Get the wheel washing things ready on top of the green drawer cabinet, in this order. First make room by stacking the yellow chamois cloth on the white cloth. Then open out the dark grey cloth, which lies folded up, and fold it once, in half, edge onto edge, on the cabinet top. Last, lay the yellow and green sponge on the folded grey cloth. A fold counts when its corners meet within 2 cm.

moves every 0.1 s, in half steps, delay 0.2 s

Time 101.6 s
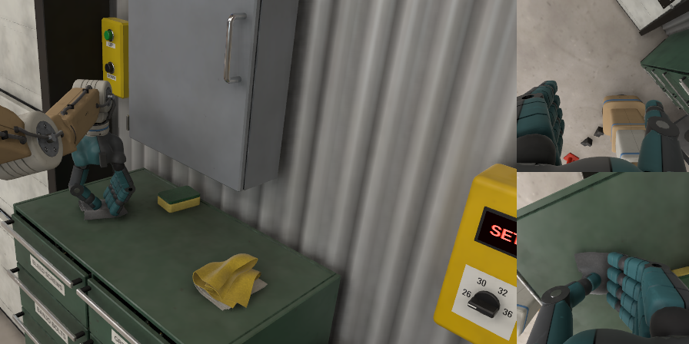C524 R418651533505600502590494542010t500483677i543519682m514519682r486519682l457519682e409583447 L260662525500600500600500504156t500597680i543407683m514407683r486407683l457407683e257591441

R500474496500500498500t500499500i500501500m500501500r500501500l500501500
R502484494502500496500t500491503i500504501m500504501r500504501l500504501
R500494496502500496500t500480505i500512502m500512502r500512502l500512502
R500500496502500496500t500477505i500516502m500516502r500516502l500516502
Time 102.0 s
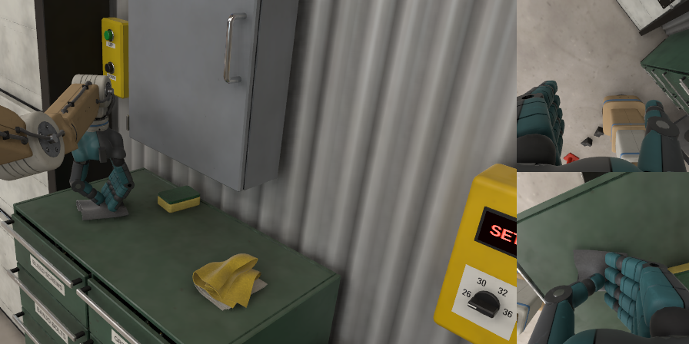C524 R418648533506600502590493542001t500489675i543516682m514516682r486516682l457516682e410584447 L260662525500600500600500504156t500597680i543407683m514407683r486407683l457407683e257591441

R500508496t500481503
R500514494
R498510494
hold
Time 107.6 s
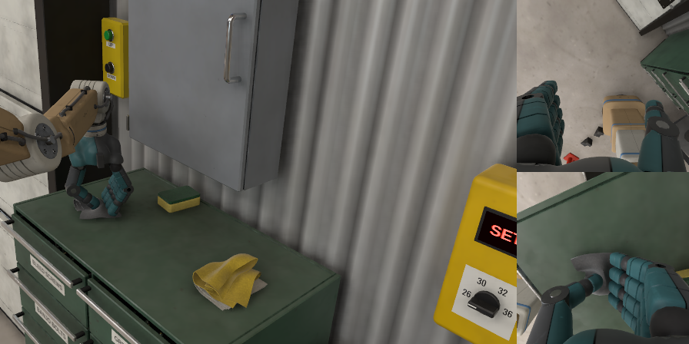C524 R416651532505600502590495543009t500487674i543521681m514521681r486521681l457521681e408584447 L260662525500600500600500504156t500597680i543407683m514407683r486407683l457407683e257590441

Rt500508498i500493499m500493499r500493499l500493499
hold
hold
hold
R498500492500500500500t500504499i500496499m500496499r500496499l500496499
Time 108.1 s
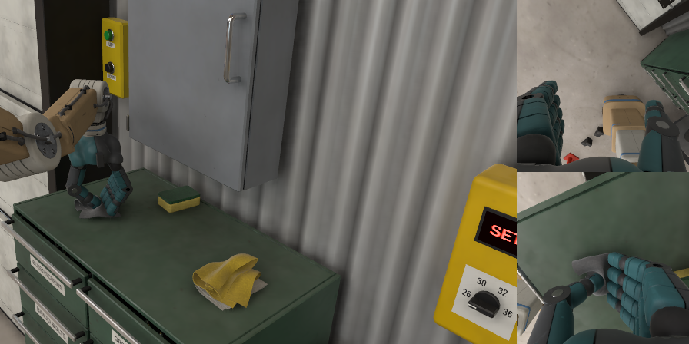C524 R416651532505600502590495543006t500488675i543519682m514519682r486519682l457519682e409584447 L260662525500600500600500504156t500597680i543407683m514407683r486407683l457407683e257590441

R496502492t500502501i500497500m500497500r500497500l500497500
R496504490498500502500t500500502l500498500
R496502490t500499502i500498500m500498500r500498500
hold
R498500492
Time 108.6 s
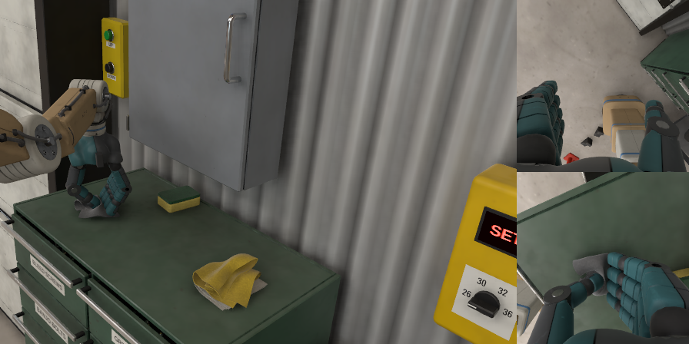C524 R416651532504600502590495543006t500487676i543519682m514519682r486519682l457519682e409584447 L260662525500600500600500504156t500597680i543407683m514407683r486407683l457407683e257590441

hold
Rl500498500
Rt500500501
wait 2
Ri500498500m500498500r500498500
Rl500498500
hold
Rt500502500i500498500m500498500r500498500
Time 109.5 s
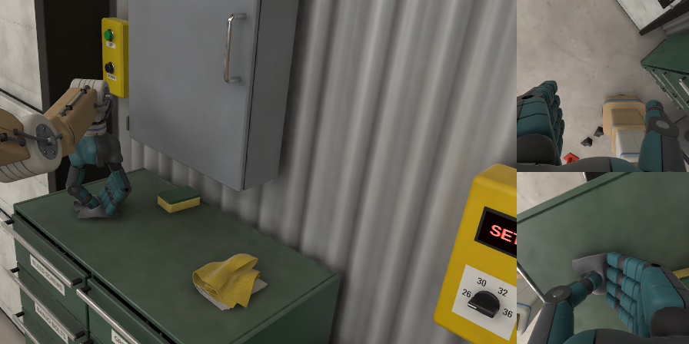C524 R416651532504600502590495543007t500485678i543518683m514518683r486518683l457518683e409584446 L260662525500600500600500504156t500597680i543407683m514407683r486407683l457407683e257591441

Rl500498500
hold
R496496492t500501500
R496490492
R496484492
R498482494
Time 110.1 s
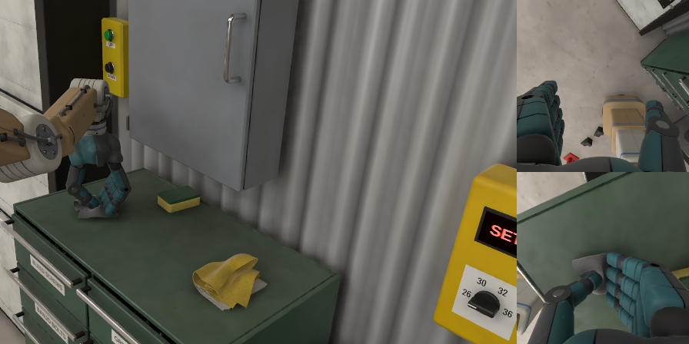C524 R416650532504600502590495543007t500485678i543518683m514518683r486518683l457518683e409584446 L260662525500600500600500504156t500597680i543407683m514407683r486407683l457407683e257590441

R498486496
Rt500500501
R498494494
hold
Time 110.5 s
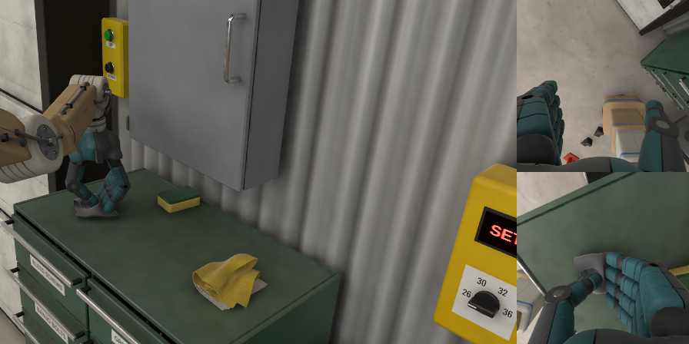C524 R415648532504600502590496543005t500486678i543516683m514516683r486516683l457516683e409584446 L260662525500600500600500504156t500597680i543407683m514407683r486407683l457407683e257591441

Ri500499500m500499500r500499500l500499500
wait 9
Rt500499500
hold
hold
hold
hold
hold
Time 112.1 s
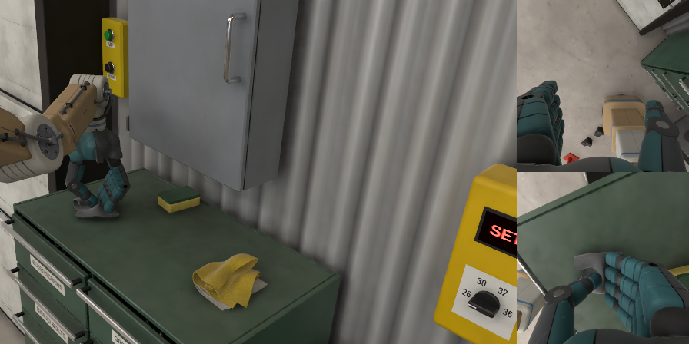C524 R415648532504600502590496543006t500484679i543516683m514516683r486516683l457516683e409584446 L260662525500600500600500504156t500597680i543407683m514407683r486407683l457407683e257591441

hold
hold
Rt500499500
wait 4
Rt500502499
Rt500506499i500498500m500498500r500498500l500498500
Rt500509497i500496499m500496499r500496499l500496499
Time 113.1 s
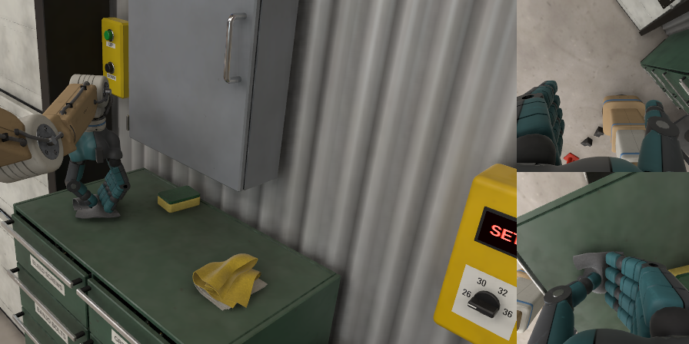C524 R415648532504600502590496543007t500483679i543516683m514516683r486516683l457516683e409584446 L260662525500600500600500504156t500597680i543407683m514407683r486407683l457407683e257591441

hold
hold
Rt500506497i500497499m500497499r500497499l500497499
Rt500506498
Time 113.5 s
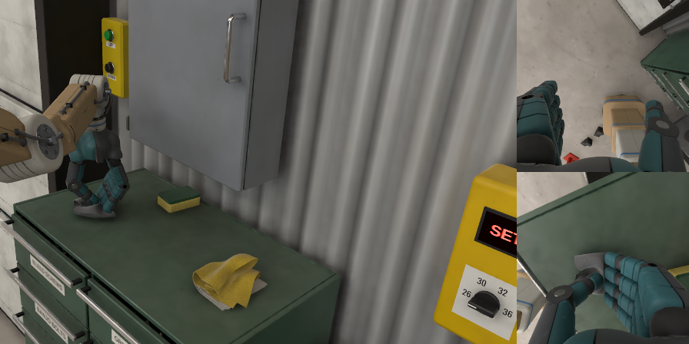C524 R415648532504600502590496543001t500487678i543514683m514514683r486514683l457514683e409584446 L260662525500600500600500504156t500597680i543407683m514407683r486407683l457407683e257591441

hold
hold
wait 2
R498480496t500507497i500496499m500496499r500496499l500497499
R500466496l500496499
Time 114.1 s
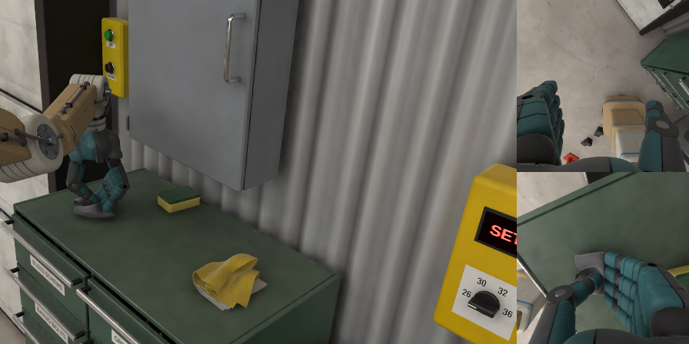C524 R415648532504600502590496543000t500488678i543514683m514514683r486514683l457514683e409584446 L260662525500600500600500504156t500597680i543407683m514407683r486407683l457407683e257591441

R500460496
R500460496
R500458496500498498500t500508497
R498454494502496498500
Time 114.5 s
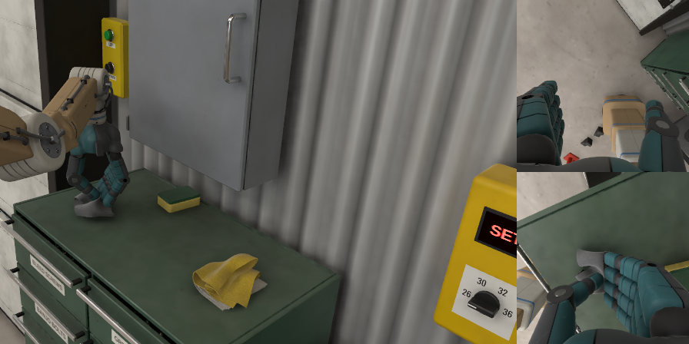C524 R416643532504600502590496543000t500488678i543513683m514513683r486513683l457513683e410583447 L260662525500600500600500504156t500597680i543407683m514407683r486407683l457407683e257591441

R496450492504494500500 L498496494
R496448492502494500500
R498450490502494498500
R496452492502494498500
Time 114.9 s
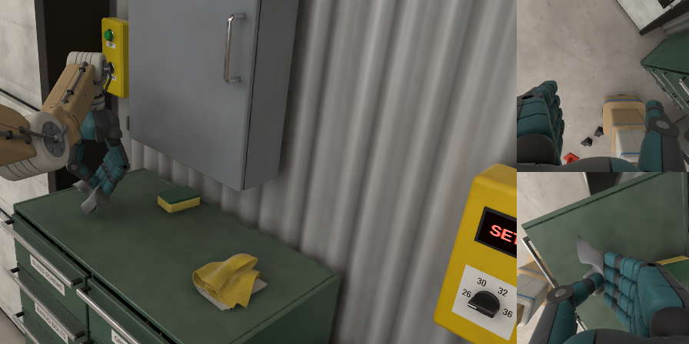C524 R416634532505600504589494545000t500488678i543513683m514513683r486513683l457513683e412583446 L260662525500600500600500504156t500597680i543407683m514407683r486407683l457407683e257591441

R496470492
R496486496
hold
hold
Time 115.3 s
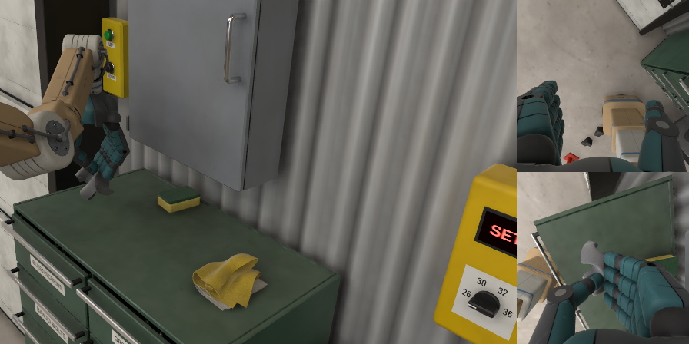C524 R415625531506600506587492548000t500488678i543513683m514513683r486513683l457513683e414582446 L260662525500600500600500504156t500597680i543407683m514407683r486407683l457407683e257591441

hold
hold
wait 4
R500516496500494502500
R502536496498486504500
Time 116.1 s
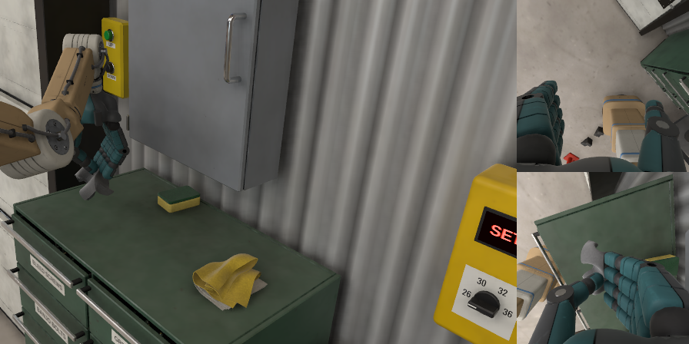C524 R415626531506600505587493548000t500488678i543513683m514513683r486513683l457513683e414582446 L260662525500600500600500504156t500597680i543407683m514407683r486407683l457407683e257591440

R504544492496484504500
R506536490496486504500
R512528482498488504500
R520518476500490502500
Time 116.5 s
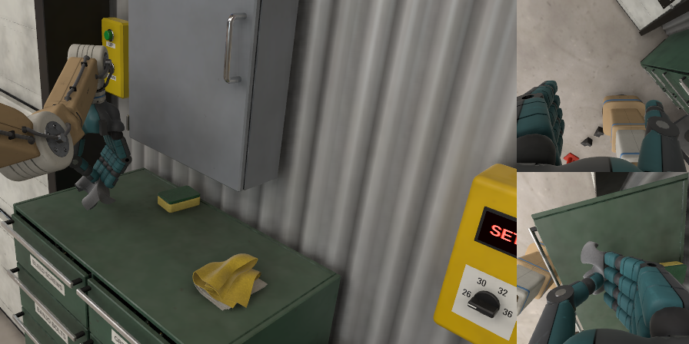C524 R416634530503600503582496557000t500488678i543513683m514513683r486513683l457513683e414583445 L260662525500600500600500504156t500597680i543407683m514407683r486407683l457407683e257591440

R524514470498492502500
R524514470498492502500
R524514470498490502500
R524512470498492502500
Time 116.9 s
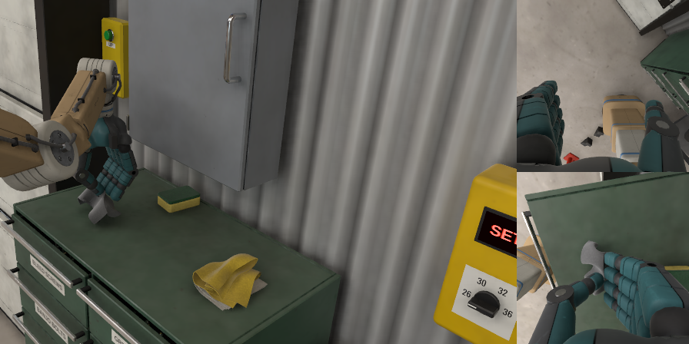C524 R421639526500600501578499563000t500488678i543513683m514513683r486513683l457513683e418586441 L260662525500600500600500504156t500597680i543407683m514407683r486407683l457407683e257591440

R524510470500494500500
R526510470500494500500
R526510470500494500500
R526508472500496500500
